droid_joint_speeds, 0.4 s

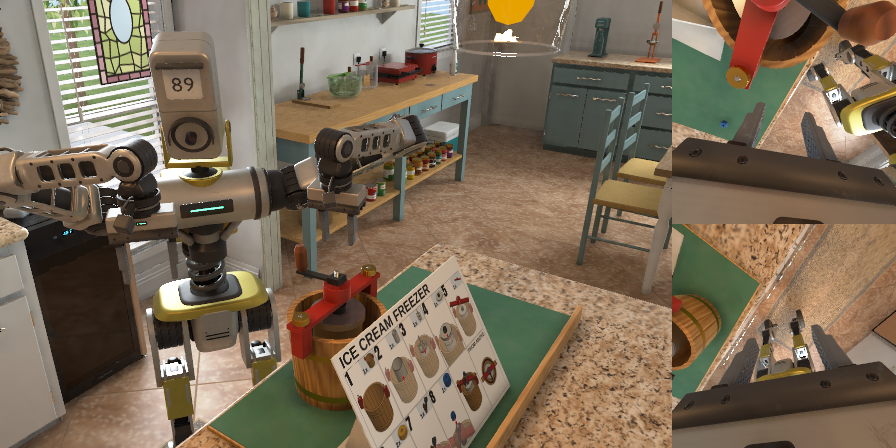R joints 130 35 -101 97 -56 98 67, 397 -136 322, 0 1 -100, -9 -100 -1, 69. L joints -35 122 65 120 -53 103 18, 301 248 289, -9 8 -99, -65 -76 0, 48. Torso joints 480. Base. Camera 1357 -123 824, -86 30 -41, 33 94 0

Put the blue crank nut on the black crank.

[0.00, 0.01, 0.00, 0.00, 0.00, 0.00, -0.01, 0.37, 0.28, -0.67, -0.17, 0.20, -0.24, 0.25, 0.19, 0.56, 0.000, 0.000, 0.000, 0.000]
